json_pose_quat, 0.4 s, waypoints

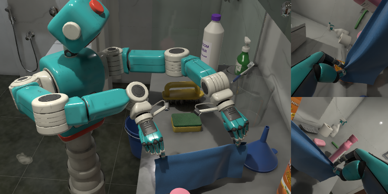R 443 14 131, 41 5 -91, 83 -44 35, 0, tips 9 25 81, 11 34 82, 5 30 42, -7 29 37, -14 27 34. L 536 189 133, 41 3 -91, -83 43 -36, 0, tips 10 -25 81, 11 -35 82, 4 -29 42, -7 -28 37, -14 -28 33. Camera 789 -336 654, -62 53 -58, 65 76 1
{"right": {"position": [0.443, 0.014, 0.131], "rotation": [0.090, 0.825, 0.522, 0.194], "gripper": 0.000, "thumb": [0.009, 0.025, 0.081], "index": [0.011, 0.034, 0.082], "middle": [0.005, 0.030, 0.042], "ring": [-0.007, 0.029, 0.037], "little": [-0.014, 0.027, 0.034]}, "left": {"position": [0.536, 0.189, 0.133], "rotation": [0.187, -0.525, 0.825, -0.098], "gripper": 0.000, "thumb": [0.010, -0.025, 0.081], "index": [0.011, -0.035, 0.082], "middle": [0.004, -0.029, 0.042], "ring": [-0.007, -0.028, 0.037], "little": [-0.014, -0.028, 0.033]}}

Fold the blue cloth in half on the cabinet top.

{"right": {"position": [0.385, 0.043, 0.097], "rotation": [0.072, 0.829, 0.523, 0.182], "thumb": [0.011, 0.036, 0.077], "index": [0.013, 0.024, 0.077], "ring": [-0.007, 0.028, 0.038], "little": [-0.014, 0.027, 0.035]}, "left": {"position": [0.479, 0.218, 0.099], "rotation": [0.177, -0.526, 0.827, -0.085], "thumb": [0.012, -0.037, 0.076], "index": [0.014, -0.023, 0.077], "little": [-0.014, -0.027, 0.034]}}
